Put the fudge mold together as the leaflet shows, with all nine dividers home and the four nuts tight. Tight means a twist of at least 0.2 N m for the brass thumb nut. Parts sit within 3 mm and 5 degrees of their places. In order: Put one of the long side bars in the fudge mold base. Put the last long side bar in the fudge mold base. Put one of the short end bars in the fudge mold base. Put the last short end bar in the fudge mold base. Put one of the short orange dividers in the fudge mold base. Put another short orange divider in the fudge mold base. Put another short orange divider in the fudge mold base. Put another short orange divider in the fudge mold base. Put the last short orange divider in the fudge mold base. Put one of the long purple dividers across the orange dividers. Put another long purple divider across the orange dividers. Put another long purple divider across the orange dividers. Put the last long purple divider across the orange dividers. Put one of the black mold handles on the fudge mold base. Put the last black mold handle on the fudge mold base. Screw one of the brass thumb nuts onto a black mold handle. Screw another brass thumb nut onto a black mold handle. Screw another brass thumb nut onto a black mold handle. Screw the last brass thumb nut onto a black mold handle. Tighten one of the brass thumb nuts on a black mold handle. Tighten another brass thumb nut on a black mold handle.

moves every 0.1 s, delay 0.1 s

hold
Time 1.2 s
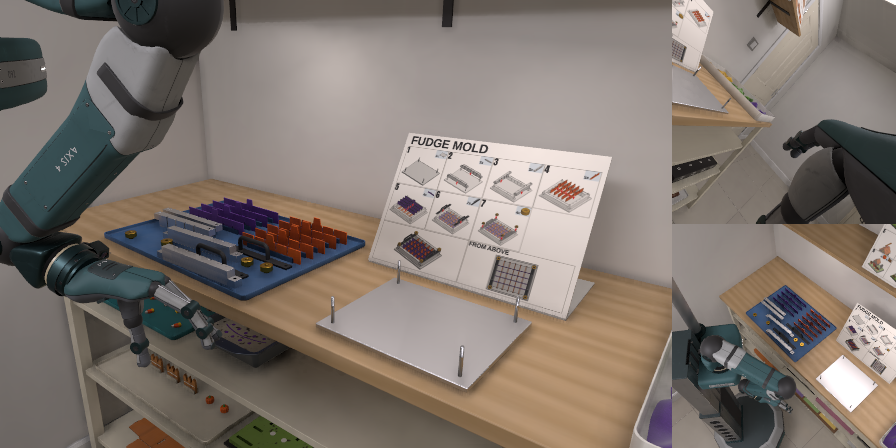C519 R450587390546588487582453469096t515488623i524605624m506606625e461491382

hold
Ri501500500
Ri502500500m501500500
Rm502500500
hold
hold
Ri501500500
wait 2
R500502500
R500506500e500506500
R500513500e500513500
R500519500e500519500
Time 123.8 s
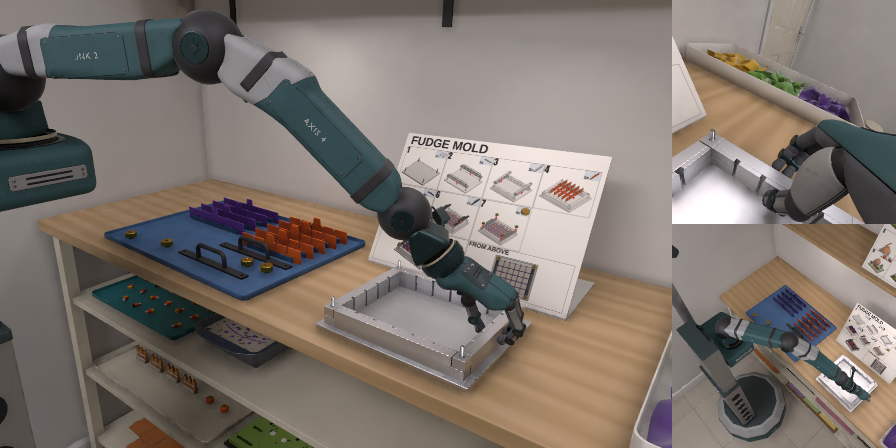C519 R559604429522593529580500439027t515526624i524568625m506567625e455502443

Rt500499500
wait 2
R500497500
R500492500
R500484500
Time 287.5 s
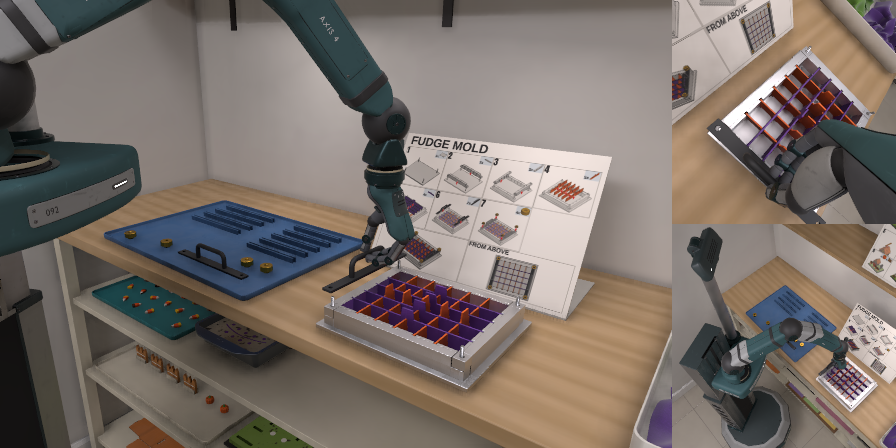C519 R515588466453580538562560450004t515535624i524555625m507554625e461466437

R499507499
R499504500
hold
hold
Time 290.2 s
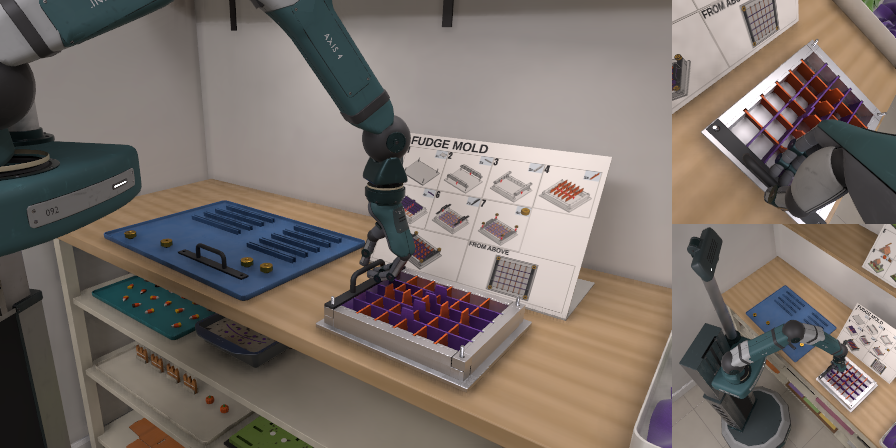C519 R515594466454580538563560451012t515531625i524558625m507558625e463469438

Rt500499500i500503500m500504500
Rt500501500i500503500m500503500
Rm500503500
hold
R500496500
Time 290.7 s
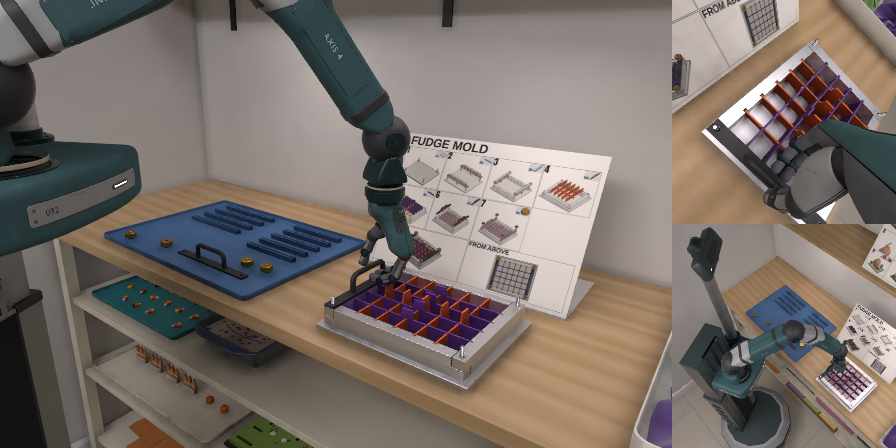C519 R515594466454580538563560451017t515530625i524563625m507563625e463469438

R500490500
R500483500
R501477500
R501480500
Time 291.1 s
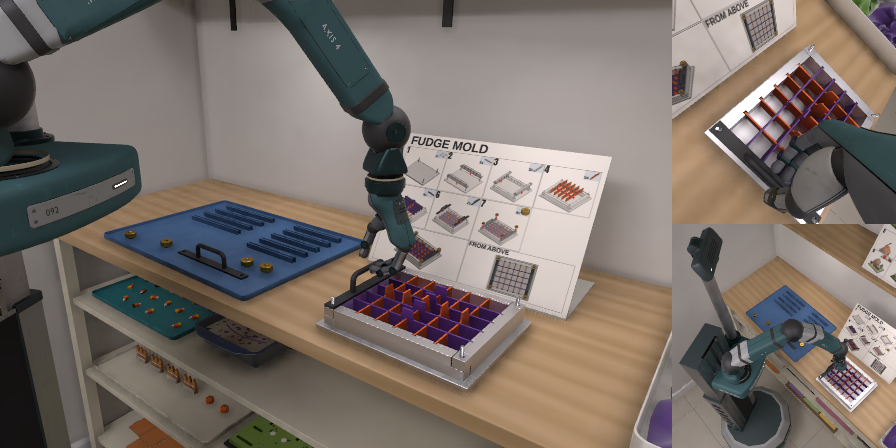C519 R516588466454580538563560451017t515531625i524563625m507563625e461465437

R500490499
hold
R500500500
hold
R495497503500498500500
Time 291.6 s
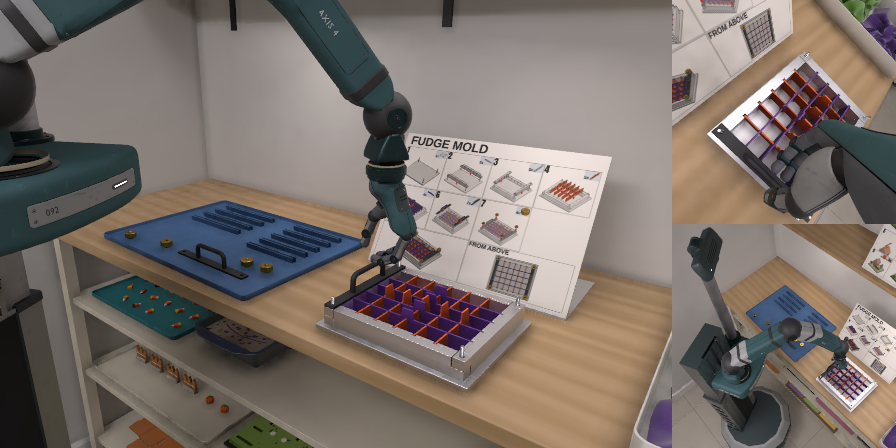C519 R516585466454580538563560451017t515531625i524563625m507563625e460464437

R488492506500495500500
R475490512500490500500
R462491519500484500500t500499500i500501501
R453492524500480500500
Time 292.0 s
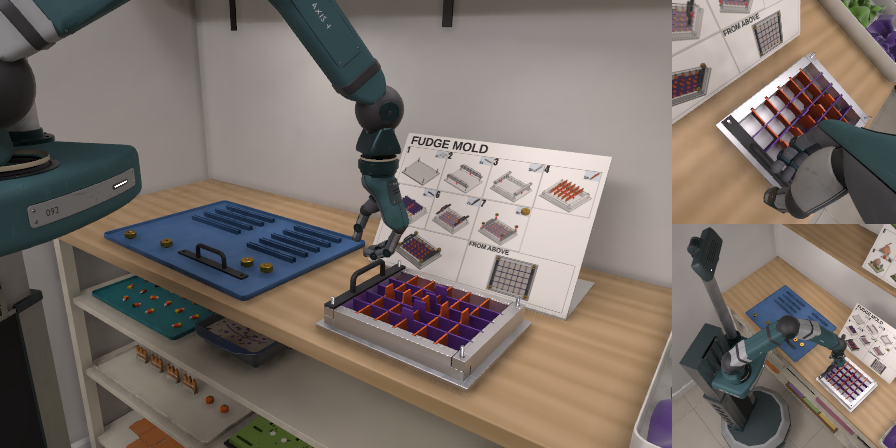C519 R508582469450580533568560458017t515531625i524563625m507563625e454458439

R450492525500478500500i500501500m500501500
R449493525500477500500
R448495526500477500500
R449498527500476500500
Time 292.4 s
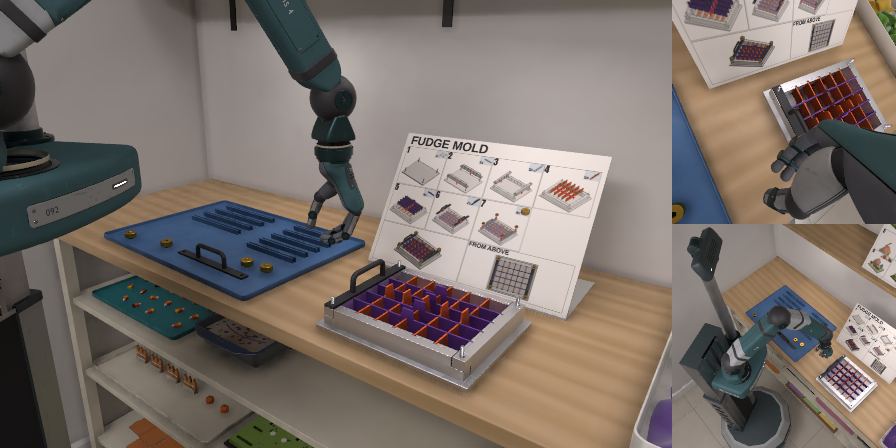C519 R487579479443581515579559481019t515530625i524564625m507564625e444451445

R451501528500475500500t500499500i500501500m500501500
R452503529500474500500
R451506531500473500500
R451510533500472500500
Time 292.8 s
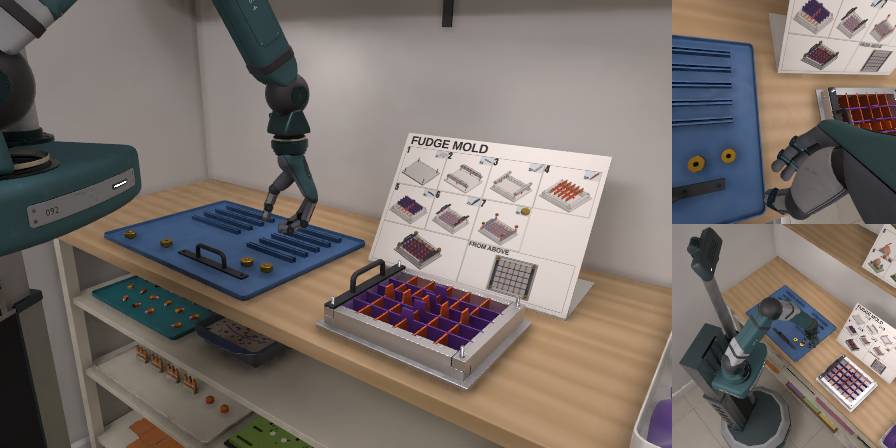C519 R466580490442581494580559511020t515529625i524565625m507565625e435449453

R453513534500471499500t500499500i500501500m500501500
R455516533500472499500
R457517531500473499500
R459517530500474499500
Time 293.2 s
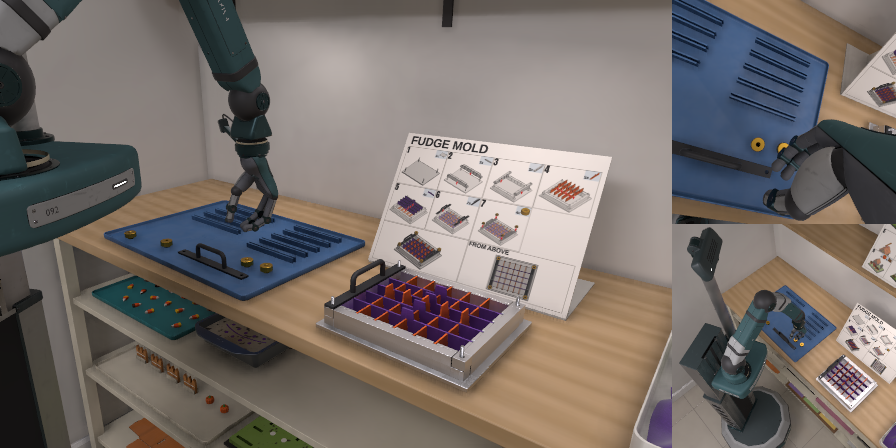C519 R447586503450581471569558543022t515528625i524565625m507566625e427452465

R462516529501476499500
R472514522500483499500
R484512512500490500500
R494508505
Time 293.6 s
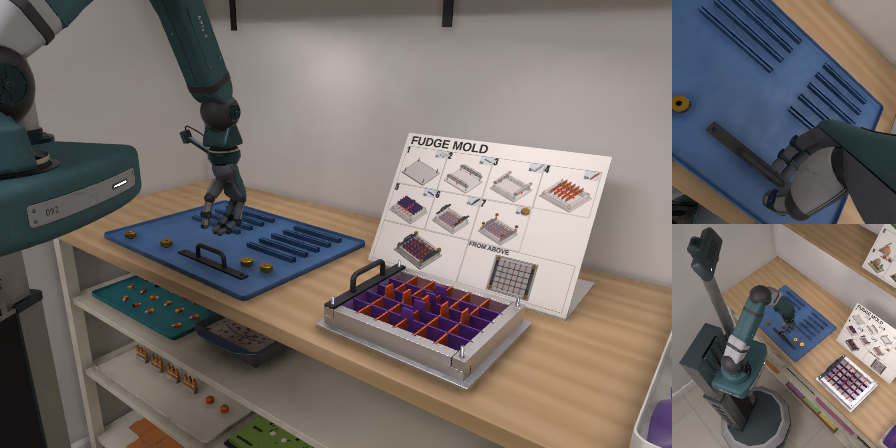C519 R434592512461582457554558561022t515528625i524566625m507566625e421457473

R498504501
hold
hold
R500501500
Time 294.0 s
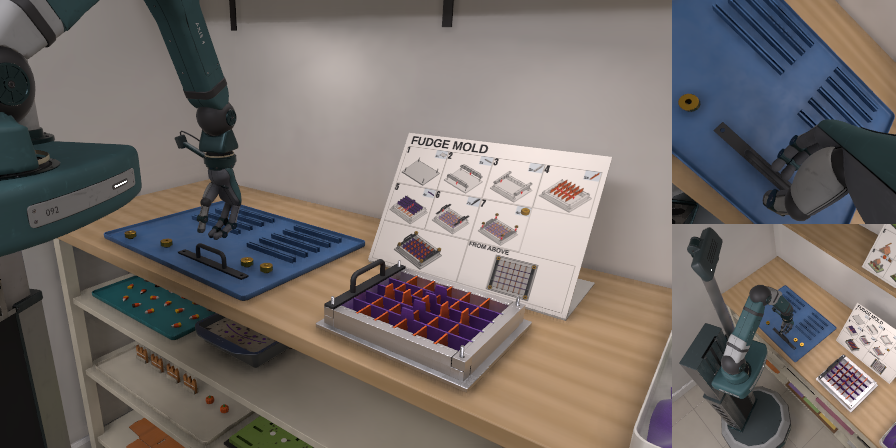C519 R433593513462582457553558562022t515528625i524566625m507566625e421458474

R501507501
R501513501
R501516500
R501516500
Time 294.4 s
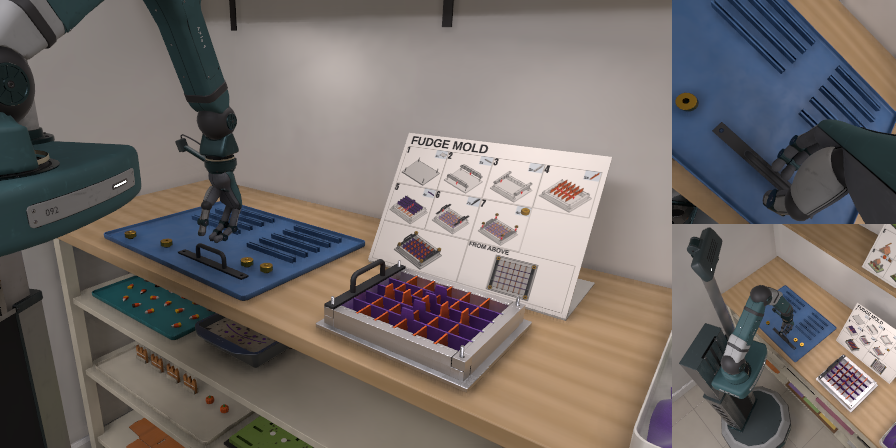C519 R433597513462582457553558562022t514528625i524566625m507566625e422461476

R500514500
R500512500t501506500i500496500m500496500
R500508500
R500503500i500496500m500496500
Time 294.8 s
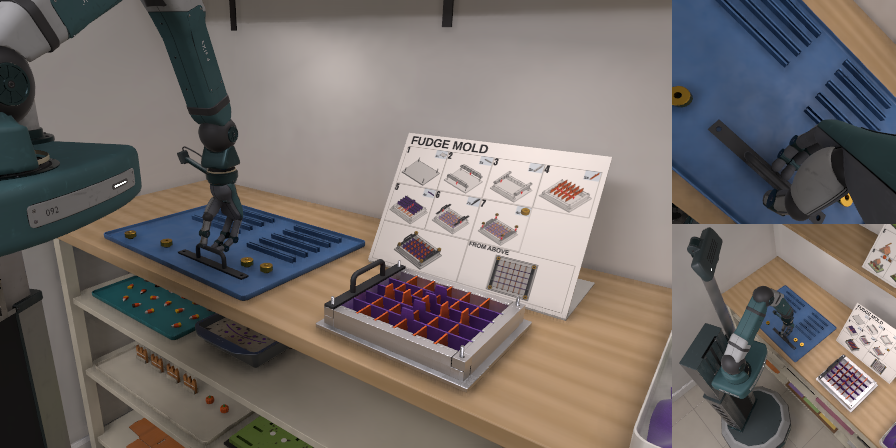C519 R433603513462582457553558562019t515530625i524564625m507564625e423465478

Rt500505500i500495500m500495500
R499499500t500505500
Rt500505500i500495500m500495500
R500500501i500495500m500495500
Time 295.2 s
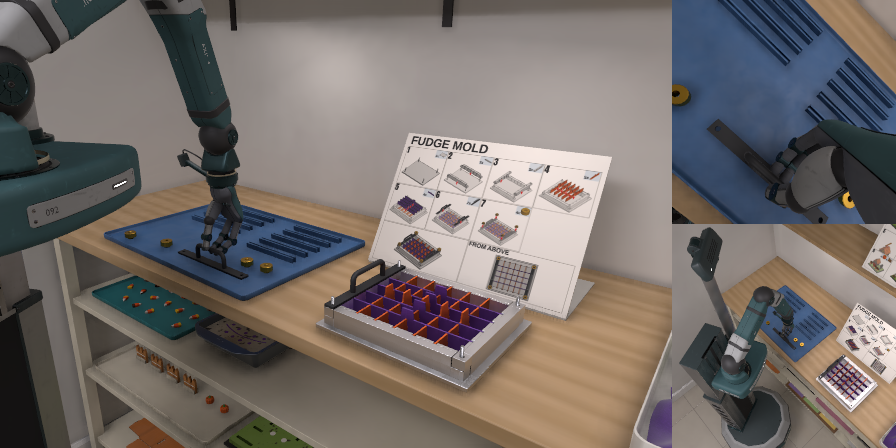C519 R433603513462582457553558562008t515536625i524559625m507559625e423465478

Rt500504498i499498499m499499499
R500500500t501509496i499497498m499497498
Rt501515494i498496497m499496497
Rt501513495i499495498
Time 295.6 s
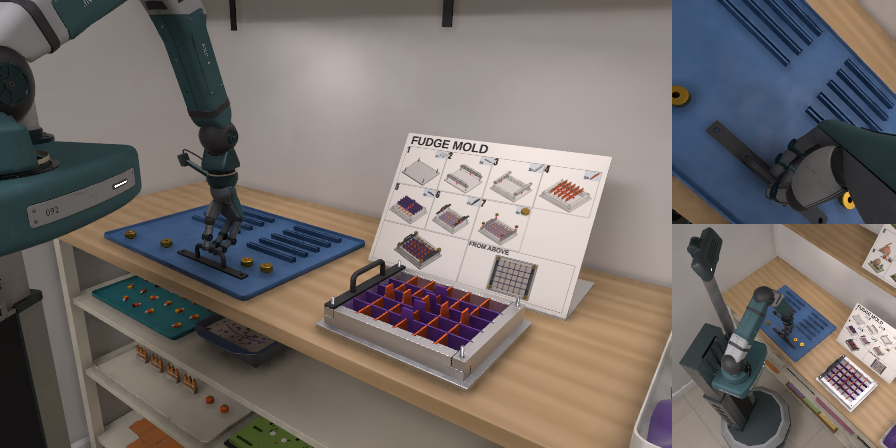C519 R433603514462582457553558562006t515537624i524558625m506558625e423465478

R500499500t501512496i499494498m500494497
R500495500
R500489500
R500483499
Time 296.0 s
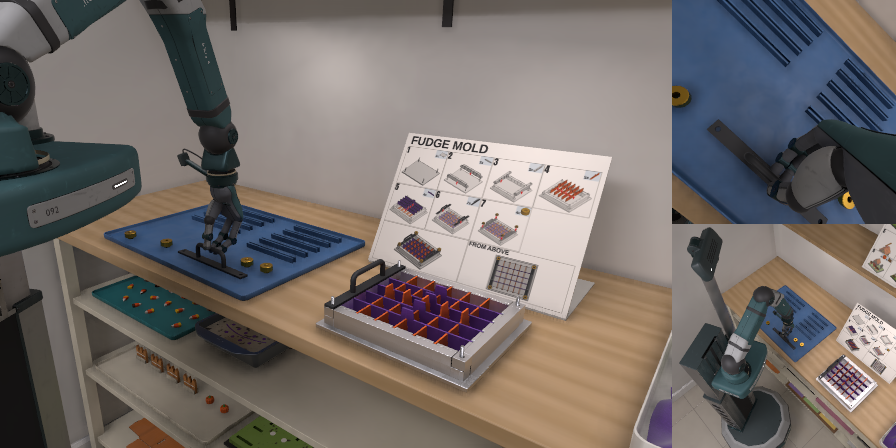C519 R433602514462582457553558562005t515538624i524558625m507558625e423464477

R500478498
R502476497
R507476494500503500500
R519475485500510500500
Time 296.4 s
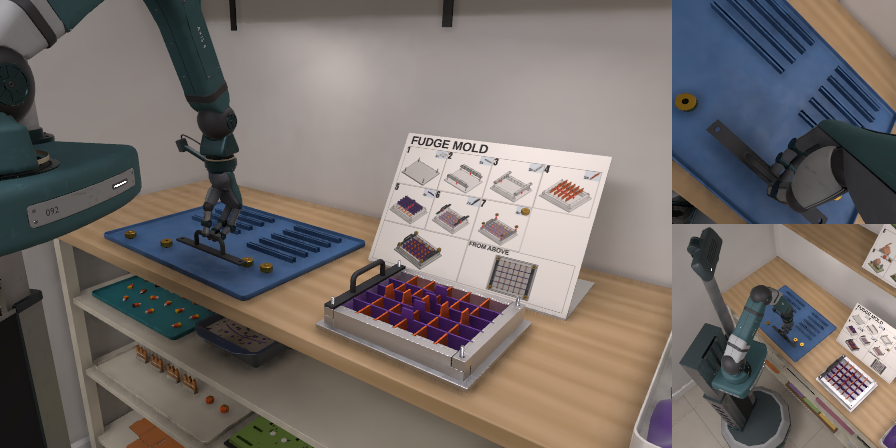C519 R434593513462582457553557562005t515538624i524558625m507558625e421457472

R532475476500516500500
R539478468500519501500
R542483464499520501500
R542487463499521501500
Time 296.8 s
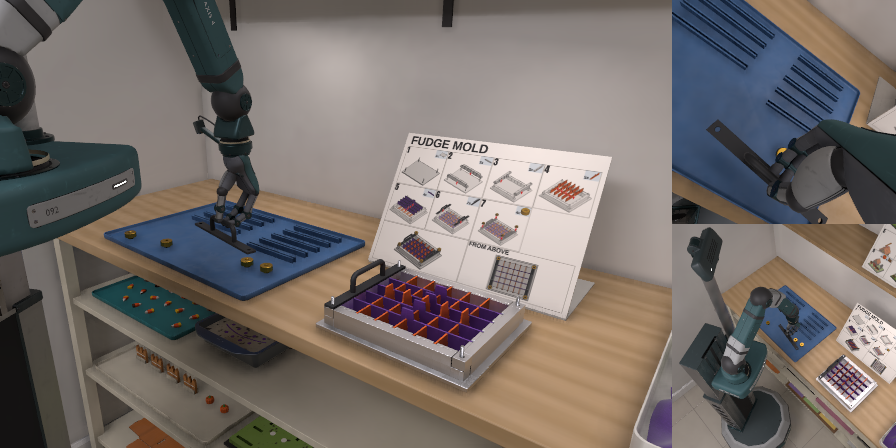C519 R446583503453582468566557548005t515538624i524558625m507558625e428450461

R543489462500522500500
R545490463500522500500
R546491464500521501500
R547492465500520501500
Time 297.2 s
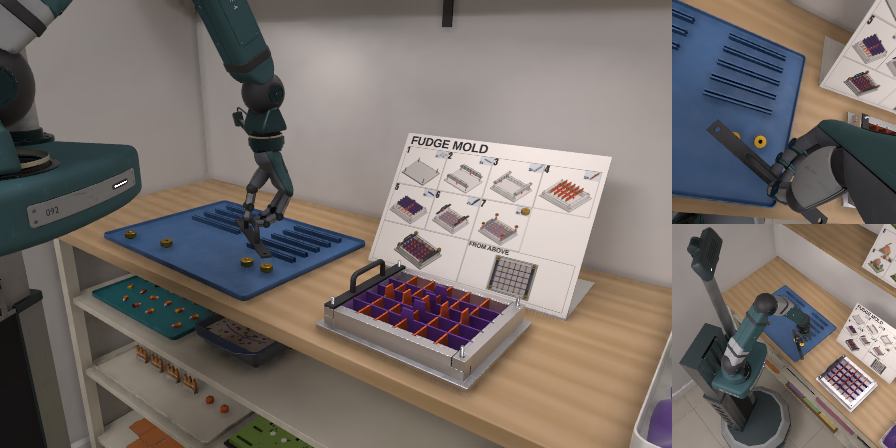C519 R464578488444582484578558525005t515538624i524558625m507558625e435447450

R547493466500520500500
R548495466500519500500
R549497466500518500500
R548499467500517500500
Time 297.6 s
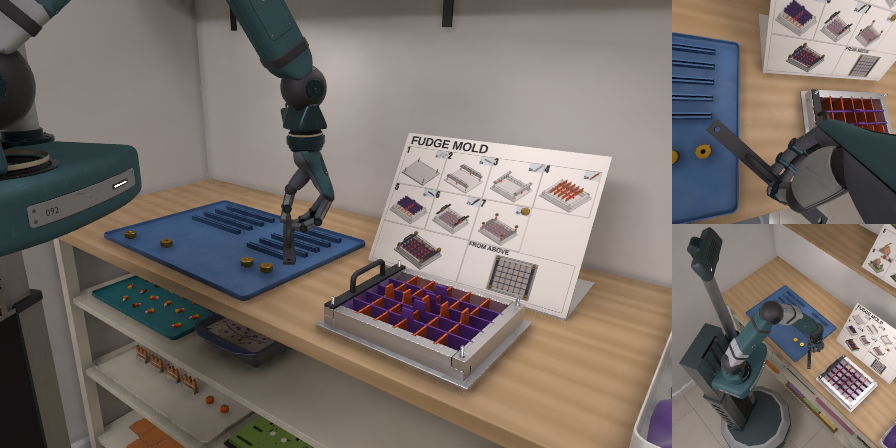C519 R484576474442581500581558502005t515538624i524558625m507558625e444449441

R546500468500517500500
R545501469500516500500
R545502470500515500500
R547502471500514500500
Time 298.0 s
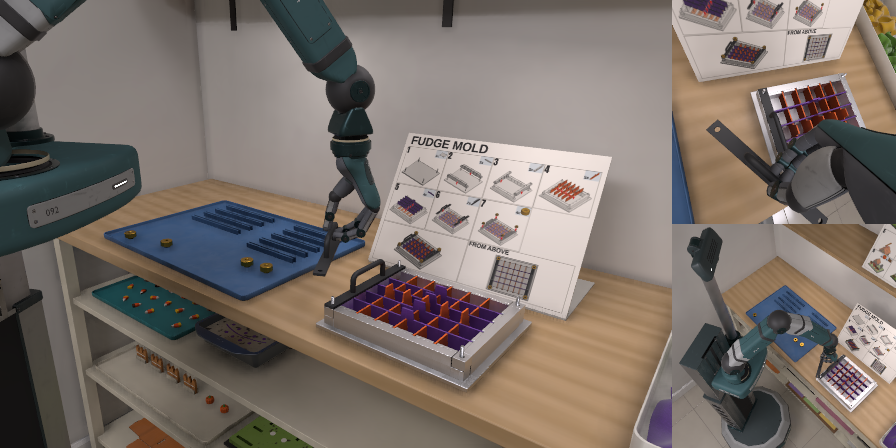C519 R503576462443581514579559483005t515538624i524558625m507558625e453454434

R548503471500513500500
R549503471500513500500
R548503472500512500500
R548504472500511499500
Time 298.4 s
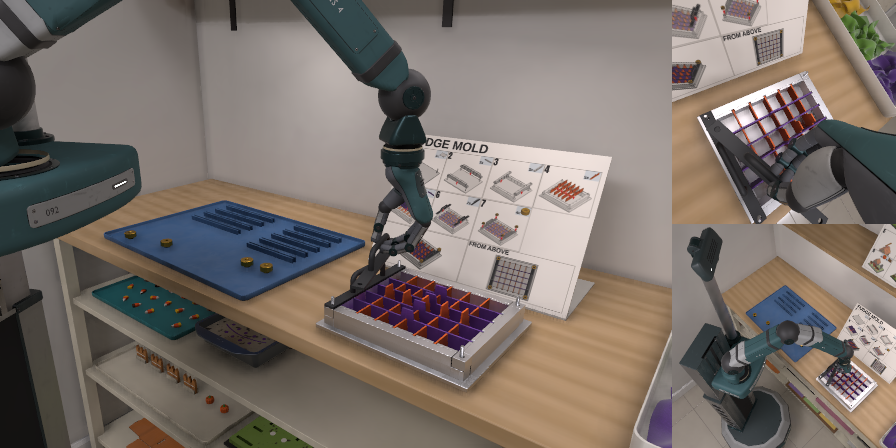C519 R524577450446580525574559467005t515538624i524558625m507558625e462464428

R548504471500511499500
R547505471500511500500
R545506472500510500500
R543507474500509499500
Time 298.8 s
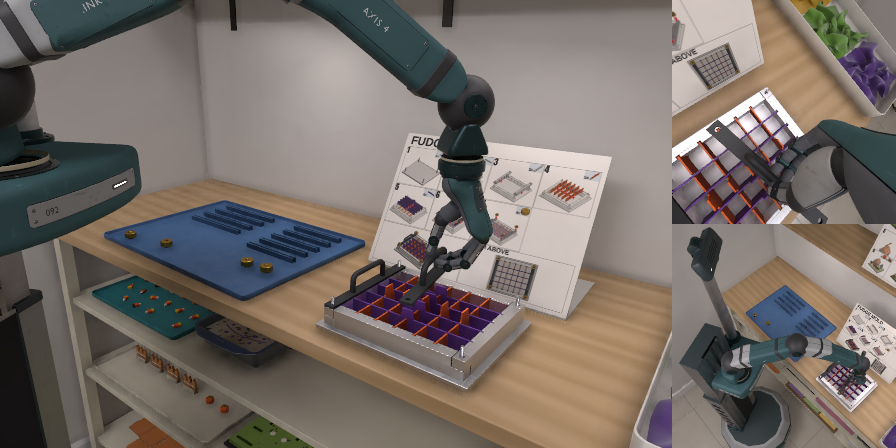C519 R544579439450580533567560456005t515538624i524558625m507558625e472479421

R539507477500508499500
R531512482500507499500
R523516488500505499500
R512517494
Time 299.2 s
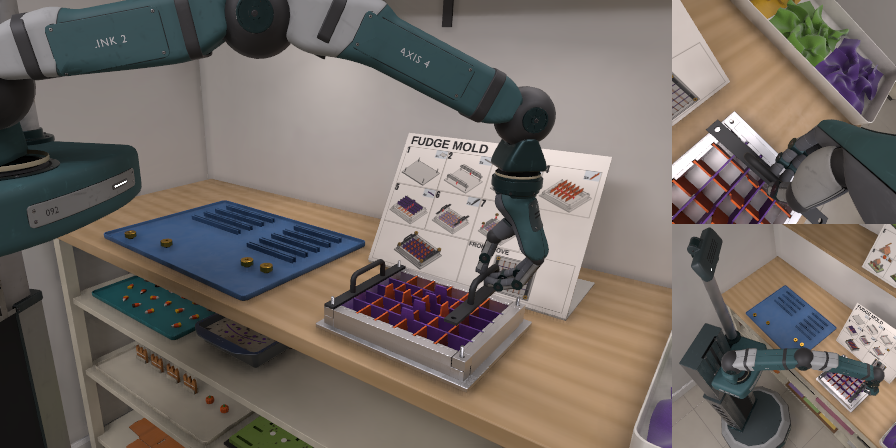C519 R559583430454580538562560449005t515538624i524558625m507558625e478500417

R504514499
R500507501t501511497
hold
R500500500
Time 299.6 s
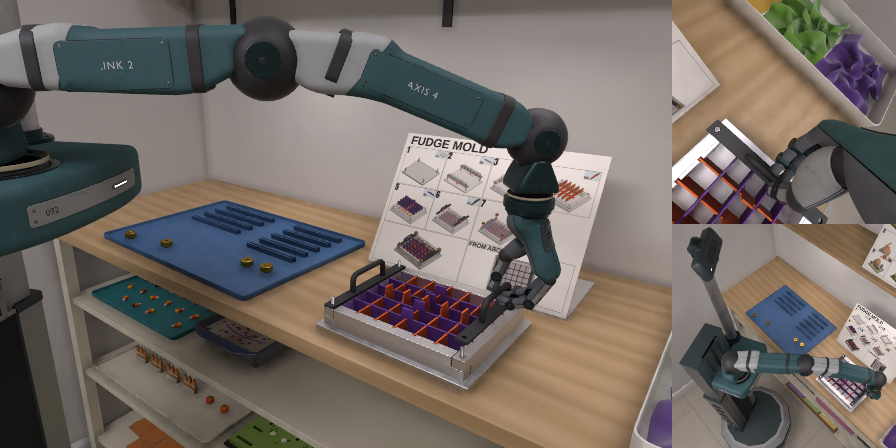C519 R561588429455581539562559449005t515538624i524558625m507558625e478504417

hold
hold
R499503499
R498506498500501499500
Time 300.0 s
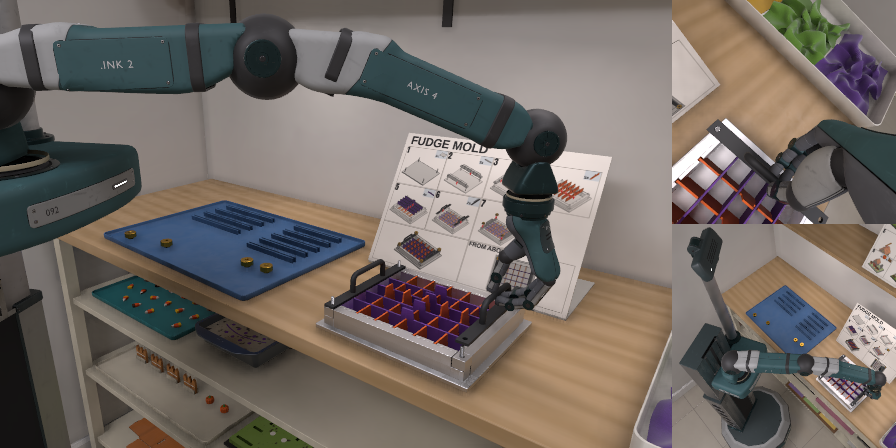C519 R561588429455581539562559449005t515538624i524558625m507558625e478504417

R498508498
R499506499
R499504500
hold
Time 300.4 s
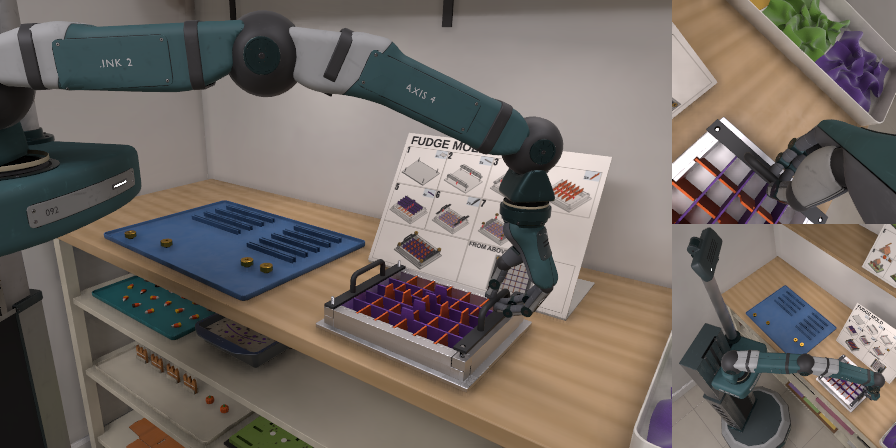C519 R560591429456581539562559448005t515538624i524558625m507558625e478504417

hold
hold
R500503500
R500506500
R500508500
